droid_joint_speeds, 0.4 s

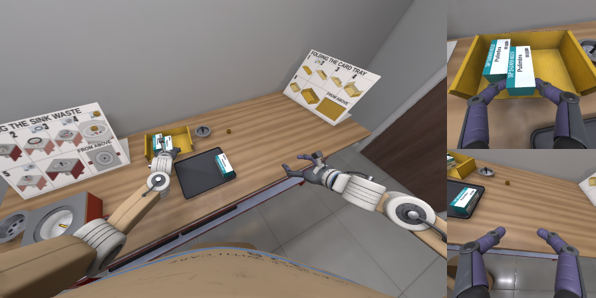R joints -7 51 -18 125 -20 -37 135, 418 -270 151, 76 30 -57, 46 -88 14, 55, tips 0 -36 146, 0 35 147. L joints 18 6 -31 70 34 -39 109, 562 274 40, 77 24 -59, 30 -95 0, 40, tips 0 28 145, 0 -29 146. Torso joints 636. Base. Head 0 52. Camera 90 -2 648, 62 0 -79, 0 -100 0

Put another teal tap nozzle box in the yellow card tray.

[0.00, 0.00, 0.00, 0.00, 0.00, 0.00, 0.00, 0.56, 0.000, 0.000, 0.000, 0.000, 0.000, 0.000, -0.07, 0.09, 0.10, 0.07, -0.12, 0.03, 0.04, 0.80, 0.000, 0.000, 0.000, 0.000, 0.000, 0.000, 0.000, 0.000, 0.000, 0.000, 0.00, 0.00]
